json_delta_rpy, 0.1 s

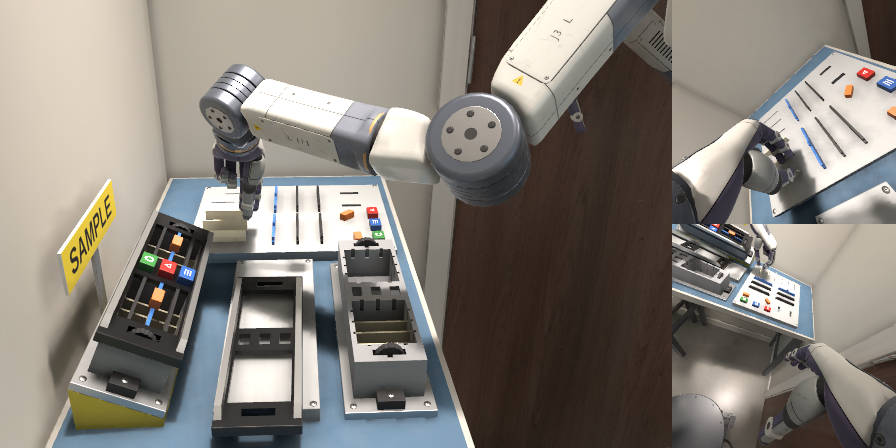R 332 44 138, -20 2 -98, 71 69 -13, 96, tips 15 -12 123, 21 106 124, 4 106 125, -13 107 122, -28 104 102. L 474 541 59, 5 6 -100, -86 51 -1, 11, tips 14 -34 125, 23 -60 126, 6 -59 125, -10 -40 66, -21 -40 59. Base. Camera -352 943 470, 74 -51 -44, -56 -83 1

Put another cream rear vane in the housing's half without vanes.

{"left": {"position": {"x": 20.4, "y": 0.6, "z": -2.1}}}
